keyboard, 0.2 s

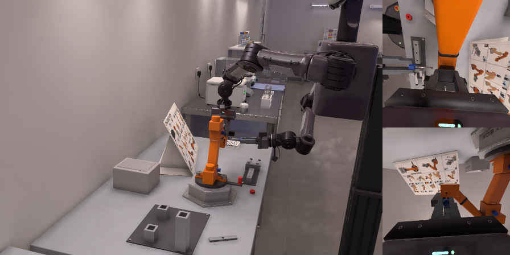R 263 535 1583, -95 14 28, -28 0 -96, 15. L 168 507 1615, 1 100 5, -96 0 28, 35. Base. Camera 1525, 1 29 96, 100 -4 0

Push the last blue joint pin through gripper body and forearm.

R> x15 L> r5 w1 x35
